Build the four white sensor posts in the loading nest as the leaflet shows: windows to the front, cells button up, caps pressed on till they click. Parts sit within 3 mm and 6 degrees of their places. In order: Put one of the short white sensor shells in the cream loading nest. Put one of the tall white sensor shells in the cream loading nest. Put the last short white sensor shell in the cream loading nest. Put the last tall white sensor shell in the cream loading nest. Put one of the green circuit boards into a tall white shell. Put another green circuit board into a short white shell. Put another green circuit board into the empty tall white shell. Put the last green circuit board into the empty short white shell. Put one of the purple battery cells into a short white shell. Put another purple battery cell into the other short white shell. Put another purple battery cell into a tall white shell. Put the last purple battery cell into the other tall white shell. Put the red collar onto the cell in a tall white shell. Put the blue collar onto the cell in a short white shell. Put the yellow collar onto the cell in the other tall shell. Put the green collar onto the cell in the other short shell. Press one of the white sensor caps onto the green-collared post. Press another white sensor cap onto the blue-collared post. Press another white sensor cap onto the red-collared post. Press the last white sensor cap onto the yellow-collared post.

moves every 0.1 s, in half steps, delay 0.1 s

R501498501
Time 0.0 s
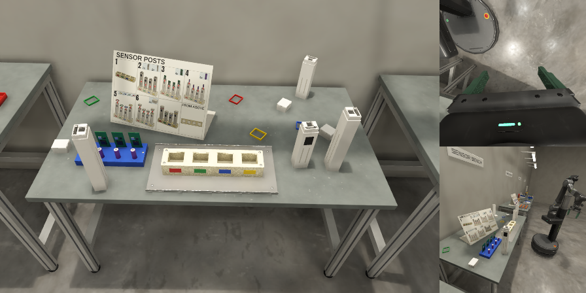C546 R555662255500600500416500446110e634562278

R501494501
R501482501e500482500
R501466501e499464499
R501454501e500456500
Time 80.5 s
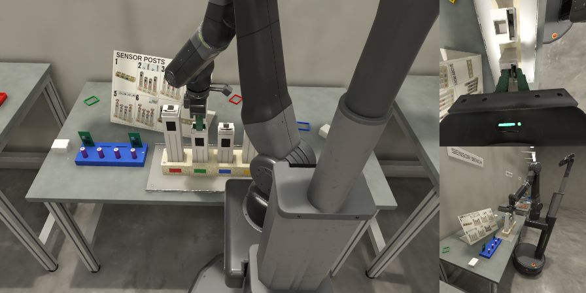C546 R486679442500600500499500400017e511543398

hold
R500480500
R496460501500500500511
R477438503
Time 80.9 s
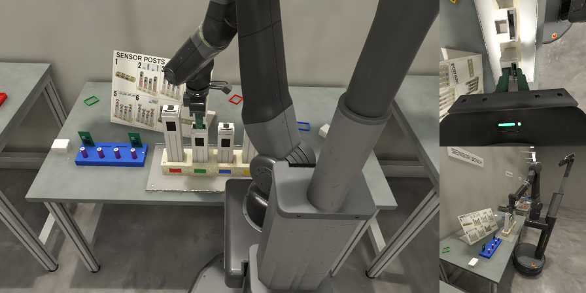C546 R486676442500600500499500400017e512542397

R456424508
R439422511
R425432514
R407456518
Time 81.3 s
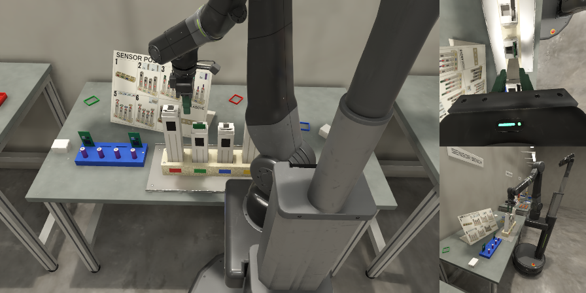C546 R475660444500600500499500400028e517540390

R390480521
R386502523
R391520523
R397542520
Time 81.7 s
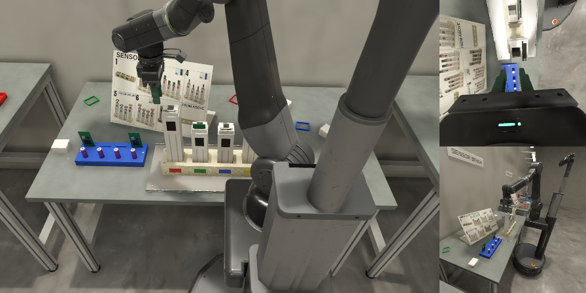C546 R450657449501600500499500400028e505544394

R401560518
R405570517
R405572517
R401568518
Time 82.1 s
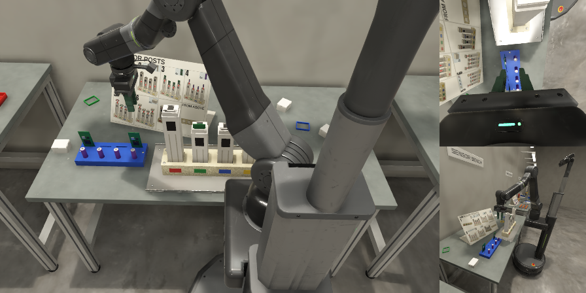C546 R428670454501600500499500400028e486556403

R397564520
R397566520
R400568520
R398566518501498501500
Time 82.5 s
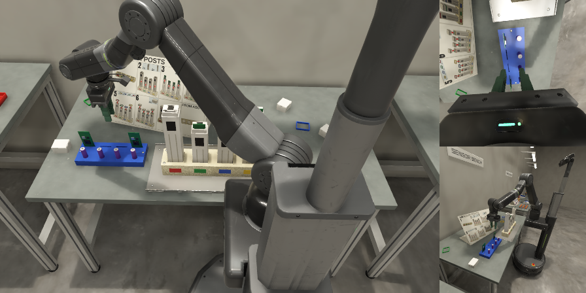C546 R405685458501600499499500400028e467573409

R400562520
R413556518
R430548515
R449534512
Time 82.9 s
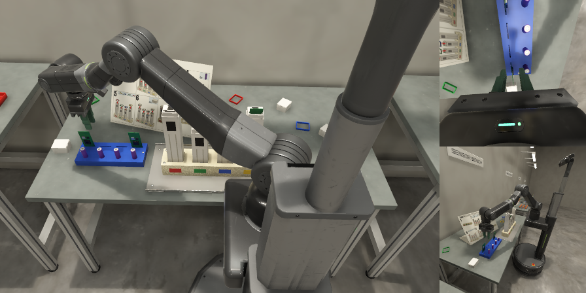C546 R384699463501600500500500400028e452596413

R468520508
R480510503
R489506500
hold
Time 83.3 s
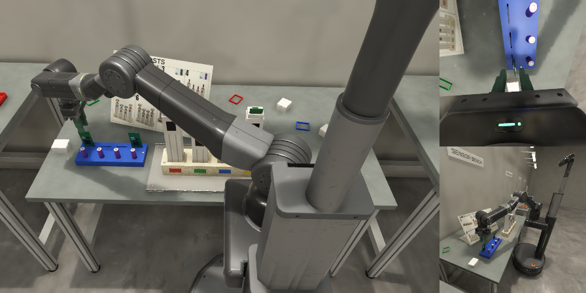C546 R377703464501600500500500400028e447609414

hold
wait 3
R501508499
R500520500
R500524497
